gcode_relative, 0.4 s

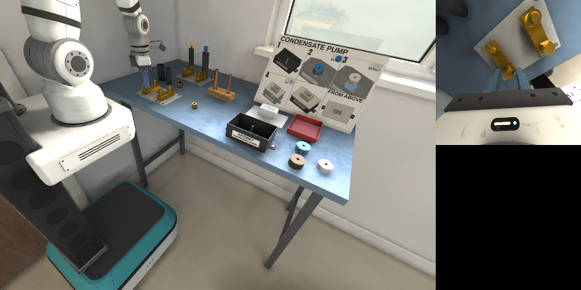R 357 57 851, 0 0 -100, -50 -87 0, 34. Camera -177 -624 1222, 67 36 -64, 54 -84 9

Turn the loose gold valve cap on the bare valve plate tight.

G91 G1 X-0.7 Y-0.2 Z-0.6 A0.0 B0.0 C0.0 S25.6
